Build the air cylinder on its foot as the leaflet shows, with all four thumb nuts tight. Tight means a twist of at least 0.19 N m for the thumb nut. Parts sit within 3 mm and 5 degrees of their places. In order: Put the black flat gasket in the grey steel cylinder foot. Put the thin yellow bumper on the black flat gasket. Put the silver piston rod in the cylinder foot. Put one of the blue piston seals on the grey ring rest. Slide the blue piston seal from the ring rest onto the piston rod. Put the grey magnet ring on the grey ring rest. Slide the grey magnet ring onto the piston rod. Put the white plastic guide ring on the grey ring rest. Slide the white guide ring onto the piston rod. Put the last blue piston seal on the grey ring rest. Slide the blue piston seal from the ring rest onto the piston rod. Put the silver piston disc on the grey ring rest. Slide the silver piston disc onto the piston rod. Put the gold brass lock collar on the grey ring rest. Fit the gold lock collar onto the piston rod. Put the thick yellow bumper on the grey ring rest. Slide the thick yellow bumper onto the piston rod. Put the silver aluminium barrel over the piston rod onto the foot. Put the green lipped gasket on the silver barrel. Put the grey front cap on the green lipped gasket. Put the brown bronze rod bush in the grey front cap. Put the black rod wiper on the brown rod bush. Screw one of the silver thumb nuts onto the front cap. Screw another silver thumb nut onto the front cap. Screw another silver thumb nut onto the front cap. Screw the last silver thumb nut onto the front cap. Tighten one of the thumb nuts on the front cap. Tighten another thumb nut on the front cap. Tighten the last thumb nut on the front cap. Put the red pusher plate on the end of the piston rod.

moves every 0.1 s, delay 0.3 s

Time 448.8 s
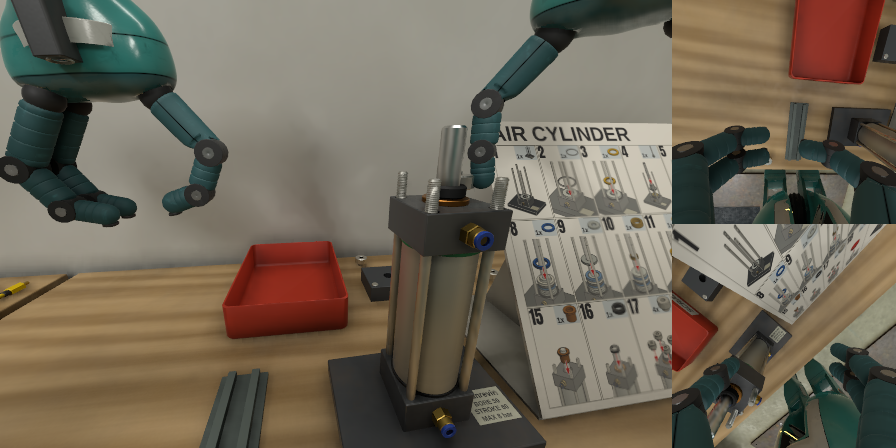C517 R537505291500600500581500441096t500444646i512558647m488558647e603428262 L458514297507600504598492517027t500522629i512479631m488479630e390456256 E491517

R507500498
R503500499
hold
hold
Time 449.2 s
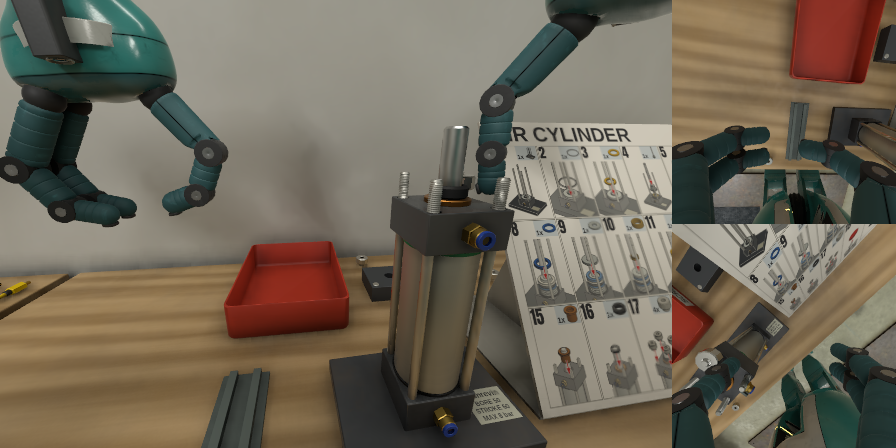C517 R537505287500600500581500442098t500442646i512558647m488558647e605428261 L458514297507600504598492517027t500522629i512479631m488479630e390456256 E491517

Lt500500501m500499501
Lt500506507i500494506m500494506
Lt500521515i500478515m500478515
Lt500535517i500460516m500460516
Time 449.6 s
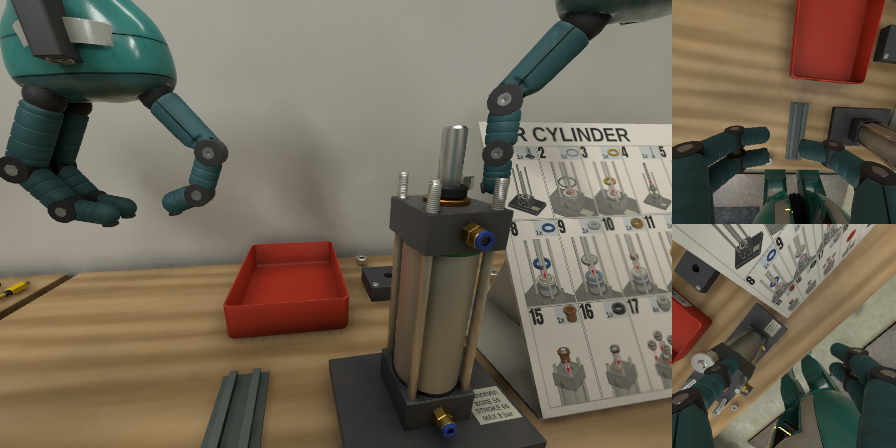C517 R537505287500600500581500442099t500442646i512558647m488558647e605428261 L458514297507600504598492517027t500522629i512479631m488479631e390456256 E491517

Lt500540510i500456509m500456509
Lt500528502i500470501m500470501
Lt500518498i500486498m500486498
Lt500509498
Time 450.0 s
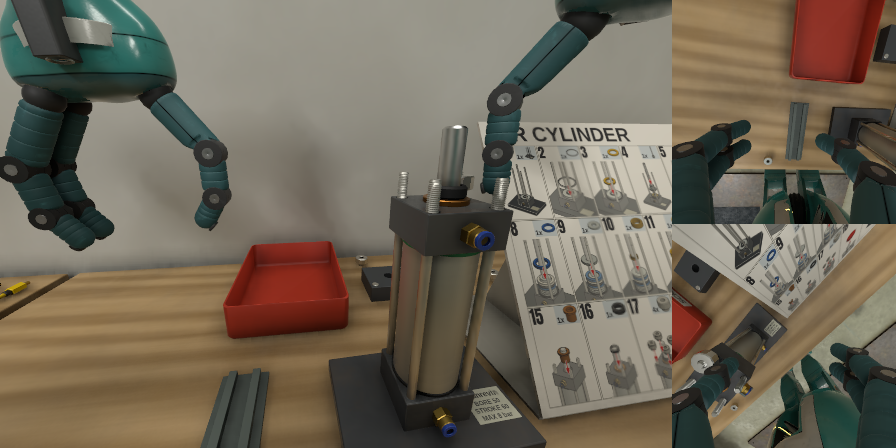C517 R537505287500600500581500442099t500442646i512558647m488558647e605428261 L458514297507600504598492517100t500557648i512440649m488440649e390456256 E491517

hold
Rt500504500i500497500m500497500 L500500499t500496500i500503500m500504500
R501496500t500512500i500489500m500489500 L500502491t500488500i500511500m500512500
R501491499i500489500 L499507483i500511500
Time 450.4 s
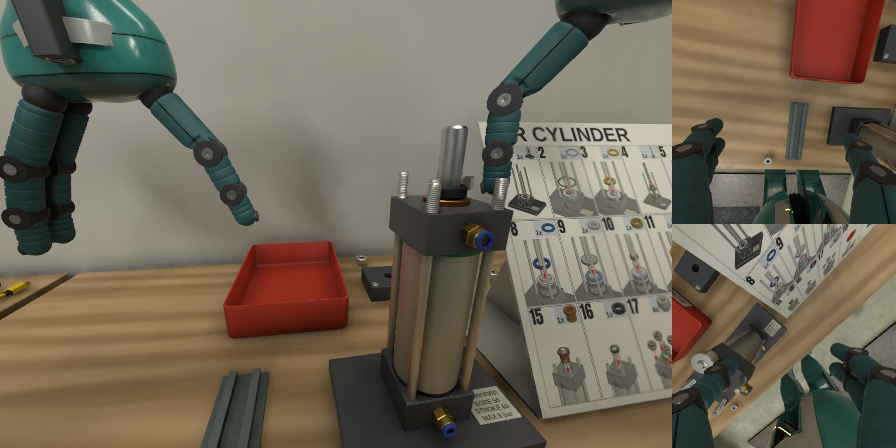C517 R537505287500600500581500442099t500442646i512558647m488558647e605428261 L458514297507600504598492517126t500575646i512427647m488427647e390456256 E491517

R500488499i500489500m500489500 L499512478500500501500t500491499i500510499m500510499
R499486500t500504500i500488500m500489500e498494496 L500516475t500493499i500510499m500510499
R499484501t500503500i500488500m500489500e499493495 L501520472500500501500t500494500i500511500m500511500
R499482501t500505500i500488500m500489500e500494495 L502523469499501502500t500494500i500512500m500512500
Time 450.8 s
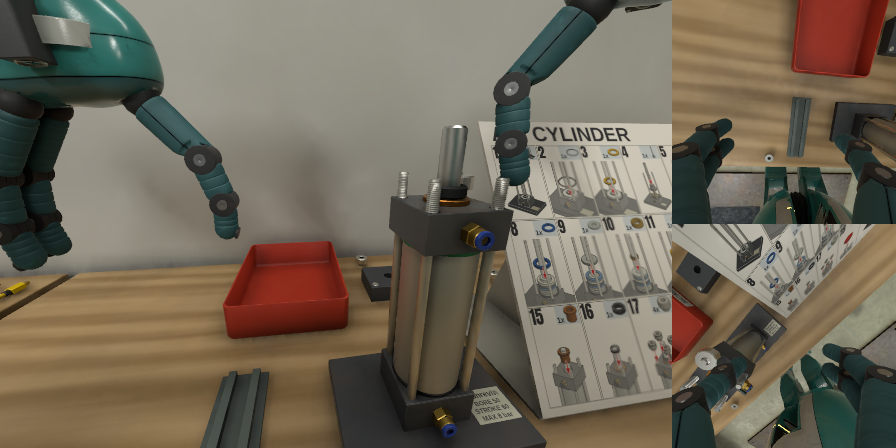C517 R537502287500600500582500442077t500453646i512547647m488547647e605427260 L458517291507600504598493516106t500563646i512439647m488440647e388456254 E491517

R500481504t500507500i500488500m500488500e500495496 L503526468499501502500t500493500i500512500m500513500
R501481508t500509500i500489500m500488500 L503527467499501502500t500492500i500512500m500512500
R502484515t500511500i500494500m500494500 L502527468498500502500t500492500i500512500m500512500
R501485522t500512500i500496500m500495500 L502524471499500502500t500492500i500512500m500512500
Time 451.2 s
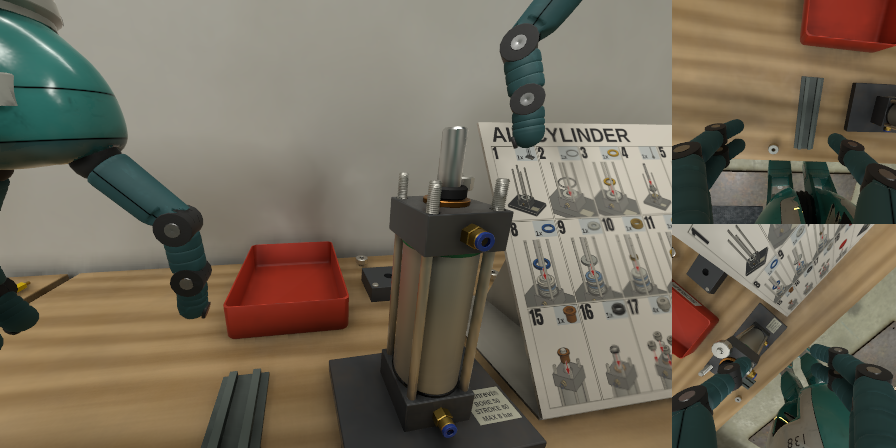C517 R537494288500600500581500442058t500458646i512532647m488534647e605425258 L459526278504600503599495516084t500555646i512453647m488454647e386460253 E491517

R502488527t500502499i500497499m500497499 L502523475t500491500i500512500m500512500
R503489530t500510497i500490497m500490497 L501521478499501501500t500491500i500512500m500511500
R503491533t500503499i500498499m500498499 L500521480t500490500i500505500m500505500
R503493535t500511498i500495499m500494499e486499511 L500521483499500501500t500488500i500505500m500504500e503512502
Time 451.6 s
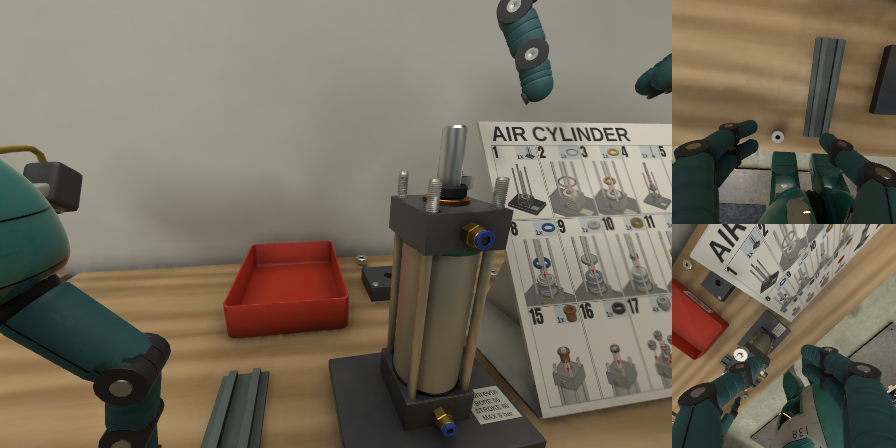C517 R538487296500600500581500442039t500469646i512525647m488526647e603424260 L460537265501600502599498515060t500545646i512467647m488468647e386466254 E491517

R504493538t500501501i500504501m500503501 L500519490t500488500e503510502
R504493541t500502500i500499500m500499500 L500516495t500498499i500504499m500503499
R505496544500499499500t500497501i500504501m500504501 L500510498t500491497i500509498m500509498
R506498546t500498501i500503501 Lt500497500i500502500m500501500
